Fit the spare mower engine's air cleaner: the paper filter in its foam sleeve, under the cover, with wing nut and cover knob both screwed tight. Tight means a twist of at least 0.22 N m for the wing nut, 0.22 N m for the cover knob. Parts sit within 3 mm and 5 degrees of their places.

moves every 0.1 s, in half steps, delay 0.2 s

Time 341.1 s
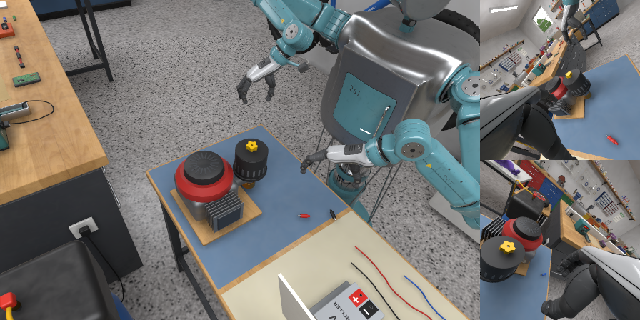C547 R517640452499600500401499484061t515509624i521584626m504584625e516579523 L562646376490599503594510469096t515521618i521385619m504384620e648638348

done
